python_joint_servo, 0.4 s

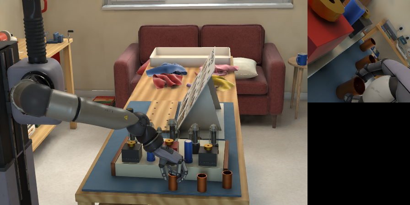R joints 127 63 36 105 -110 -39 51, 538 -271 44, 0 0 -100, 100 0 0, 22, tips 13 23 104, 20 58 105, 5 58 105, -8 34 54. Torso joints 730. Base. Camera 668 -1572 718, -13 94 -31, 99 13 -3
arm.servo_j([2.221, 1.106, 0.626, 1.836, -1.913, -0.679, 0.893])
arm.gripper.move(0.022)
arm.move_thumb(0.013, 0.023, 0.104)
arm.move_index(0.020, 0.058, 0.105)
arm.move_middle(0.005, 0.058, 0.105)
arm.move_ring(-0.008, 0.034, 0.054)
torso.move(0.730)
base.move(0.000, 0.000, 0.000)

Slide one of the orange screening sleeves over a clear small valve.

arm.servo_j([2.276, 1.116, 0.632, 1.842, -1.851, -0.722, 0.839])
arm.gripper.move(0.007)
arm.move_thumb(0.014, 0.033, 0.102)
arm.move_index(0.019, 0.051, 0.104)
arm.move_middle(0.005, 0.053, 0.104)
arm.move_ring(-0.008, 0.034, 0.051)
